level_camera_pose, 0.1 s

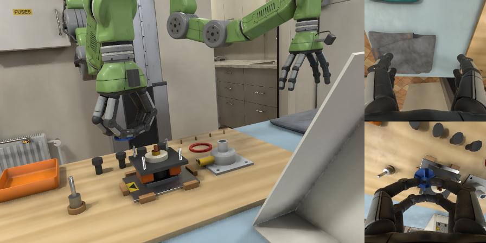R -121 157 527, 0 100 0, 73 0 69, 14, tips 18 -16 131, 18 15 132, -18 6 129, -18 -5 129. L 366 127 836, 0 100 0, -91 0 -41, 126, tips 18 74 147, 18 -74 147, -18 -74 147, -18 74 147. Base. Camera 280, -2 25 97, 100 9 0
R470539382500600500573500569014t500500500i500500500m500500500r500500500 L592532459500600500409500459126t500500500i500500500m500500500r500500500 B500500500

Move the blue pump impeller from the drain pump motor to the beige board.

R457543382500600500584500555000t500511494i500484491m500491494r500510494 L591532459500600500409500459126
